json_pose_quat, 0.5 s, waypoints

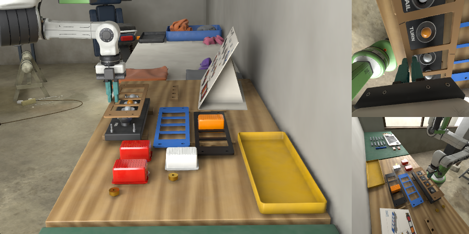R 441 346 108, 0 0 -100, 98 19 0, 12. Base. Camera 937 -939 533, -20 92 -35, 98 20 -3
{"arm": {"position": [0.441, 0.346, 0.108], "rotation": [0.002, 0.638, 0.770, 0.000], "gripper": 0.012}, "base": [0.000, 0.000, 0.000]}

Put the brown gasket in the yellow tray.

{"arm": {"position": [0.607, 0.251, 0.111], "rotation": [0.002, 0.638, 0.770, 0.001], "gripper": 0.000}}
